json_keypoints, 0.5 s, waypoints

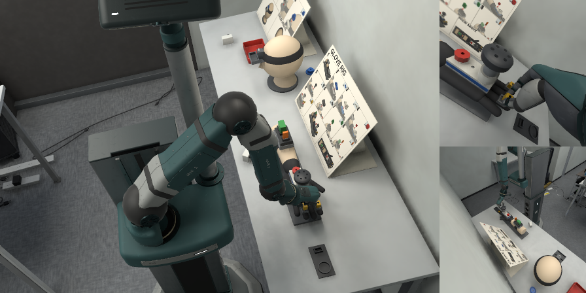R -19 454 121, -11 0 -99, 1 100 0, 3, tips 16 34 124, 17 57 125, 6 45 62. Base. Camera 687 193 1383, -63 2 -78, 19 97 -13
{"arm": {"points": [-6.5, 453.8, 240.4, -19.6, 443.0, 121.1, -19.2, 465.7, 121.2], "thumb": [16.3, 33.6, 124.2], "index": [16.7, 57.2, 125.4], "middle": [6.2, 45.4, 62.5]}, "base": [0.0, 0.0, 0.000]}

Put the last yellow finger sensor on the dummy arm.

{"arm": {"points": [-8.4, 452.7, 239.0, -21.7, 443.0, 119.7, -21.4, 463.0, 119.7], "thumb": [18.8, 47.2, 120.1], "index": [18.3, 45.7, 121.2], "middle": [6.2, 45.5, 62.5]}, "base": [0.3, 0.0, 0.001]}
